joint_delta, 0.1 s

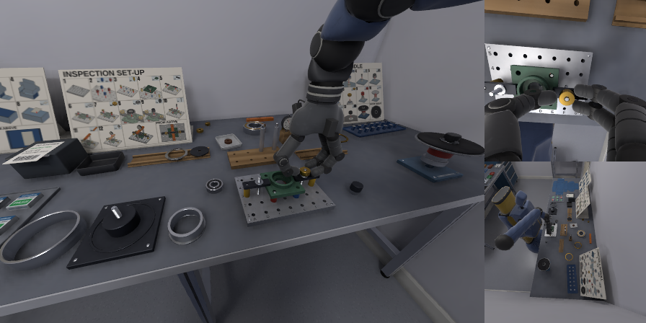R joints 151 43 -111 138 -72 45 -97, 457 -180 61, 0 0 -100, 18 -98 0, 26, tips 0 -25 159, 15 23 160, -15 23 160. Torso joints 282. Base. Head -3 34. Camera 141 -9 316, 83 -4 -56, -5 -100 0

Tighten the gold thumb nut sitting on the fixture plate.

R503500497500502500259499t500501500i500500500m500500500 B500500500
